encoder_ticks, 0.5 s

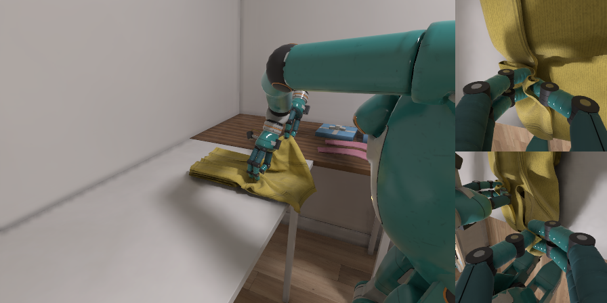R joints 55 82 -62 106 -55 51 -75, 416 -229 916, 5 67 -74, 5 -75 -66, 0, tips 0 -3 142, 12 4 145, -12 7 146. L joints 101 3 -104 63 -90 81 -23, 455 -46 830, 16 37 -92, -20 -90 -40, 0, tips 0 6 142, 12 -8 145, -12 -7 145. Torso joints 487. Base. Camera 158 694 1229, 44 -82 -37, -88 -48 -1
2672,2980,1344,3249,1424,2629,1197,0,0,-3,142,12,4,145,-12,7,146,3192,2081,861,2763,1026,2970,1787,0,0,6,142,12,-8,145,-12,-7,145,487,0,0,2048

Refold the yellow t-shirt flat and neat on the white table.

2672,2980,1344,3249,1424,2629,1197,0,0,11,134,12,-8,139,-12,-8,138,3225,2125,885,2850,1025,2958,1758,0,0,-10,134,12,6,139,-12,7,139,487,0,0,2048
